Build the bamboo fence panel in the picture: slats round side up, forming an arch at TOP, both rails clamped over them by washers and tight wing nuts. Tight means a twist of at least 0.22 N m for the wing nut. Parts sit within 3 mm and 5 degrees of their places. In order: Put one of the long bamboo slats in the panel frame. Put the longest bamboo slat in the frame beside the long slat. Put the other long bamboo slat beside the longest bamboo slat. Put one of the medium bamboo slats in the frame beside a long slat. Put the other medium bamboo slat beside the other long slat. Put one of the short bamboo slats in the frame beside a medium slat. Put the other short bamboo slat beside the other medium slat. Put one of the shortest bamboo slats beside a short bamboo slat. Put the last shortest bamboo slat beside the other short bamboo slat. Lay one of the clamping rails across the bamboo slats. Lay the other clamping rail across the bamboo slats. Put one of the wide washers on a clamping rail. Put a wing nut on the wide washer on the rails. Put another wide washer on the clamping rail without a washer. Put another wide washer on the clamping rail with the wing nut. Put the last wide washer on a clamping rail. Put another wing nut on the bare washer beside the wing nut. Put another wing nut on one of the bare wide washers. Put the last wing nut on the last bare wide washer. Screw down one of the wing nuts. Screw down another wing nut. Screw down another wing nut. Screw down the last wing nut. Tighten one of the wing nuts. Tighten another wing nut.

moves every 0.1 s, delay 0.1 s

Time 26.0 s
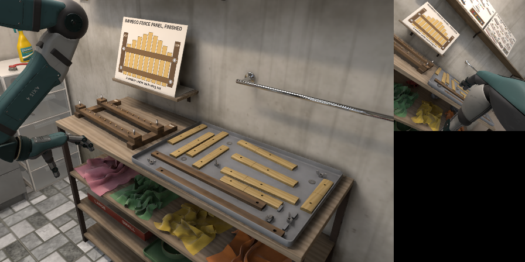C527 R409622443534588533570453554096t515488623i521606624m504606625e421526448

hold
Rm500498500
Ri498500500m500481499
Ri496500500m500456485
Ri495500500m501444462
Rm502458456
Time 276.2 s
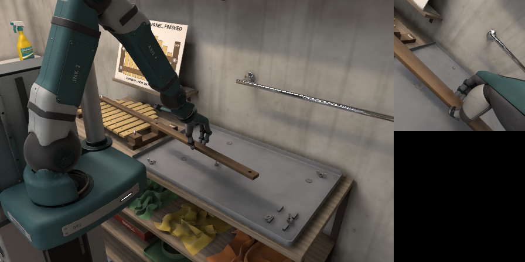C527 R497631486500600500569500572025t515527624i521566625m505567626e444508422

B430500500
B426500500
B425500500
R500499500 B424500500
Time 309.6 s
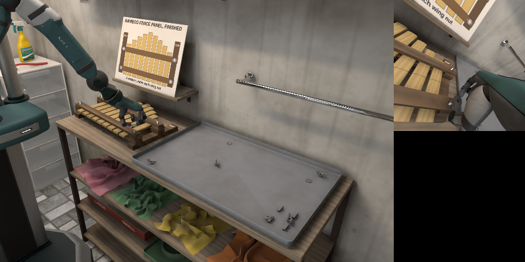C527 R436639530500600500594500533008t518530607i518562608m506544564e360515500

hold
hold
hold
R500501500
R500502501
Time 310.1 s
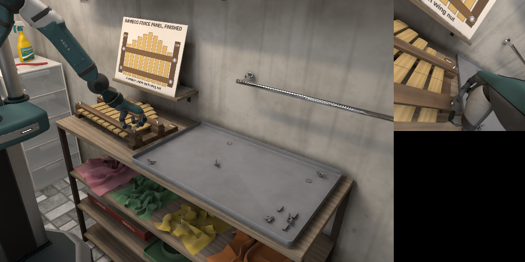C527 R436641530500600500595500533008t518530607i518562608m506544564e362516501

R501502501
R501502500500500499500
R500502500
R499502500
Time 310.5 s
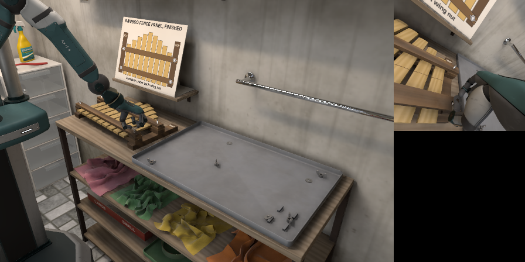C527 R436642530500600500594500533008t518530607i518562608m506544564e363517501

R500502500
R500502500
R500502500
R499503500
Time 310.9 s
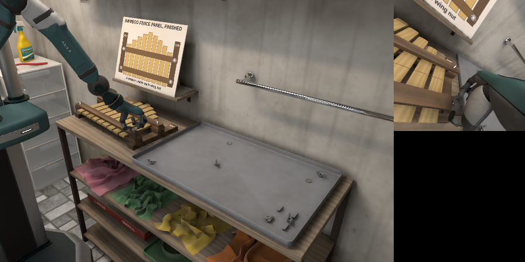C527 R436643530500600500594500533008t518530607i518562608m506544564e363517501

R500505500
R500505500
R500505500
R500504500t499502499i501496498
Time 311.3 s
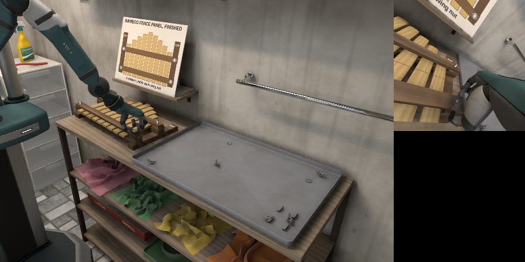C527 R436644530500600500594500533008t518530607i518562608m506544564e364518502

R500503500t500501499i500498499
Rt500499500i500501500
Rt500496501i499503500
Rt500494501i500506500
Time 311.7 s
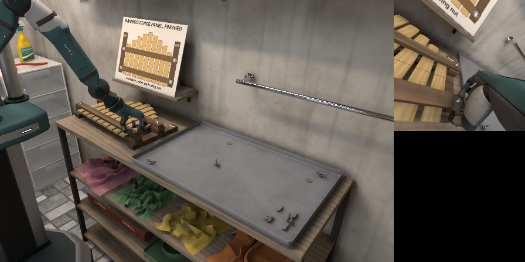C527 R436646530500600500594500533009t518530607i518562608m506544564e365519502

Rt499493501i499509500m500500504
Rt499496500m500500506
Rt499498498m500499507
Rm500500506
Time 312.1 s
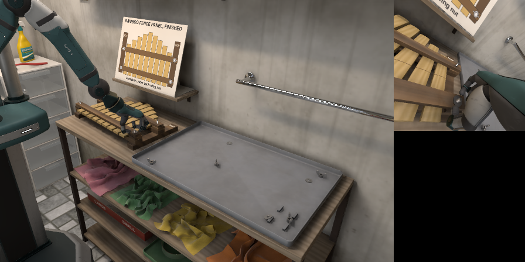C527 R436646530500600500594500533020t517522608i517571608m506544568e365519502

Rt500500499i500500499
hold
Rm500500501
Rm500500501
R500499500
R500498500
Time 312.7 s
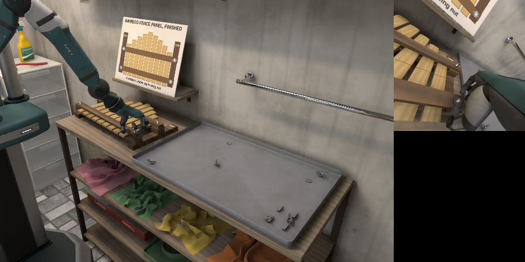C527 R436646530500600500594500533021t517522606i517572607m506543574e365519502

R500496500
R499494499
R497488499
R494483498
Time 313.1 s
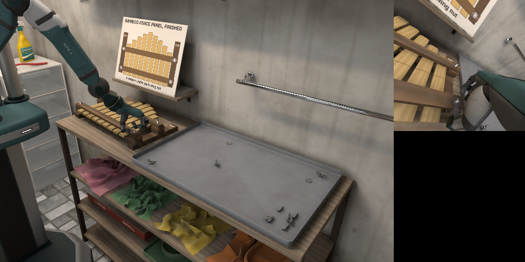C527 R436645530500600500594500533021t517522606i517572607m506543574e364518502

R491479497
R490478496
R492482497
R494488498
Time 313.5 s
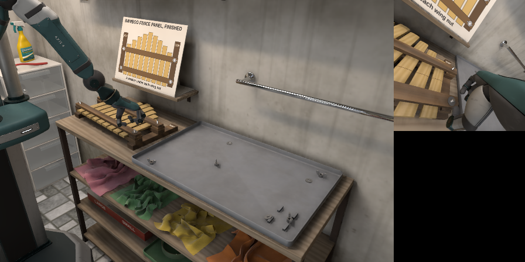C527 R433636529501600500594499533021t517522606i517572607m506543574e357513499

R497494499
hold
hold
hold
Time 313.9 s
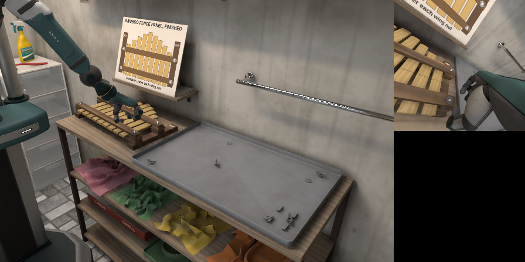C527 R431633529500600500594500533021t517522606i517572607m506543574e354511498

Rt500500501i499501502
Rt501495509i498508511
Rt501483516i498520517
Rt501473516i499527514
Rt498471508i501521506
Rt499482501i501510500
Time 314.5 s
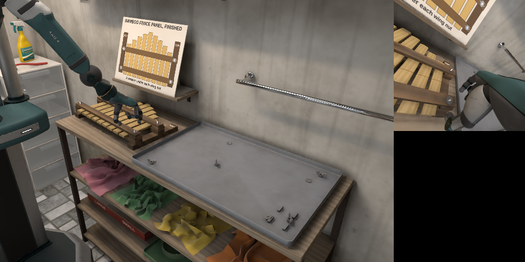C527 R431633529500600500594500533038t518512619i514587622m506543574e354511498

Rt498492499i501505499
Rt499497499i500504499
hold
hold
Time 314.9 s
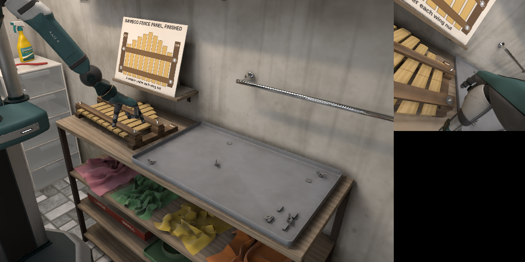C527 R431633529500600500594500533071t516488623i516605624m506543574e354511498

B502500500
B506500500
B514500500
B522500500
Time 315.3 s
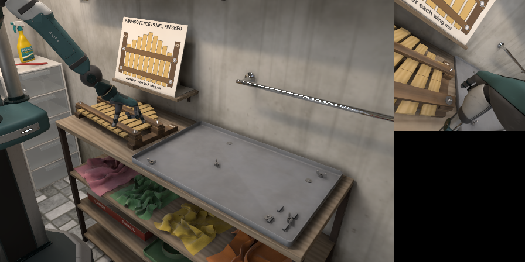C527 R432633528500600500594500533072t516488623i515605624m506543574e354511497

B530500499
B537500499
B544500499
B550500499
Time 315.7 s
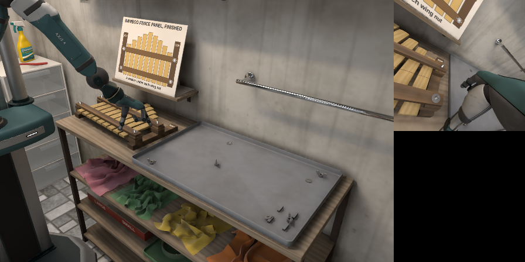C527 R441633521501600500595500533071t516488623i515605624m506543574e363511490

B556500499
B560500499
B565500499
B569500499
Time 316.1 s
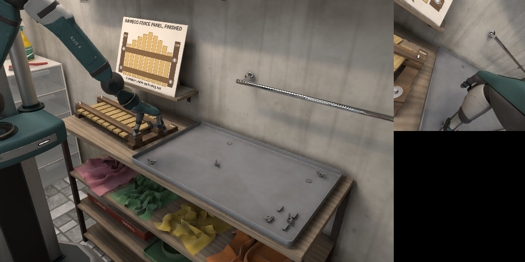C527 R458633506500600500595500532071t516488623i515605624m506543574e381511476

B572500499
B574500499
B575500499
B576500499
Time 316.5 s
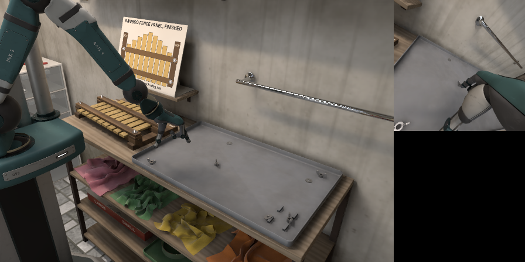C527 R481633487500600500595500532071t516488623i515605624m506543574e403511457

B576500499
B574500499
B572500499
B570500499
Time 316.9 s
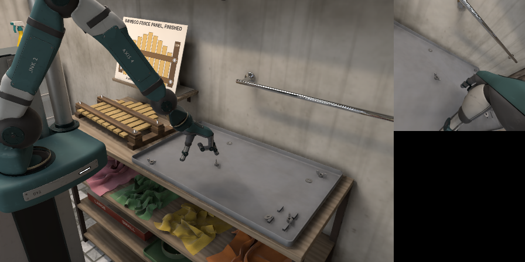C527 R505633466500600500595500532071t516488623i515605624m506543574e427511436

B567500499
B562500499
B557500499
B551500499
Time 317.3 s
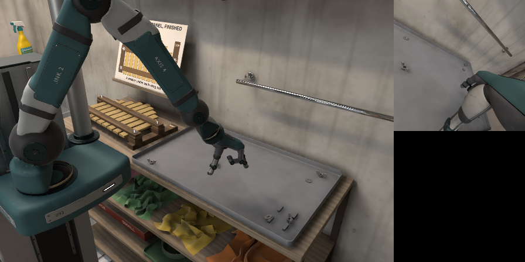C527 R526633448500600500595500532071t516488623i515605624m506543574e448511418

B545500499
B538500499
B531500499
B524500500
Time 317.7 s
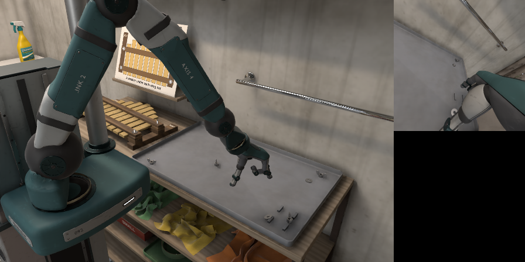C527 R541633435500600500595500532071t516488623i515605624m506543574e463511406

B516500500
B509500500
B503500504
B500500515
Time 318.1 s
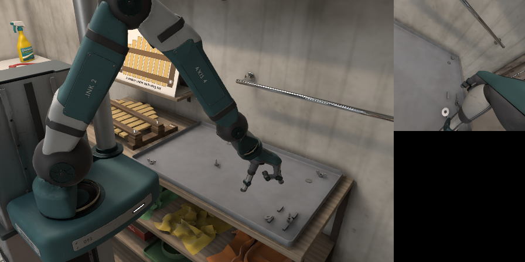C527 R546633430500600500595500531071t516488623i515605624m506543574e468511401

B499500530
B499500545
R500500501 B500500558
B500500567
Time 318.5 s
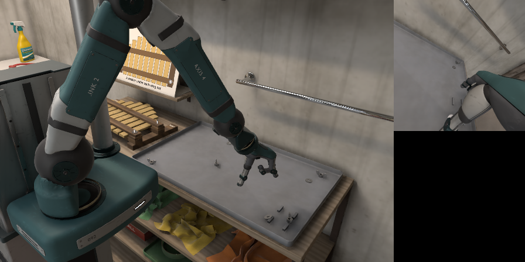C527 R544633440500600500592500538071t516488623i515605624m506543574e468511405

R499500501500500500500 B500500574
B500500577
B500500577
B500500574
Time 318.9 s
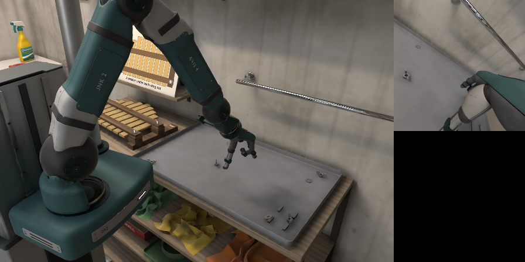C527 R534633461500600500584500554071t516488623i515605624m506543574e466511415

B500500567
B500500558
B500500546
R501500499 B500500533
